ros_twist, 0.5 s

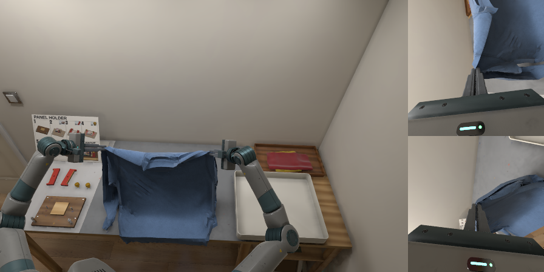R 774 -263 394, 61 48 -63, -72 1 -69, 4. L 776 274 392, 61 -48 -63, -72 0 -69, 2. Base. Camera -80 -245 1349, 71 2 -70, 5 -100 2

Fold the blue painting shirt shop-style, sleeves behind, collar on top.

right_twist: {linear: {x: 0.077, y: 0.004, z: -0.078}, angular: {x: -0.11, y: 0.00, z: -0.10}}
right_gripper: {position: 0.000}
left_twist: {linear: {x: 0.076, y: -0.005, z: -0.080}, angular: {x: 0.10, y: -0.01, z: 0.10}}
left_gripper: {position: 0.001}
cmd_vel: {linear: {x: 0.000, y: 0.000}, angular: {z: 0.000}}
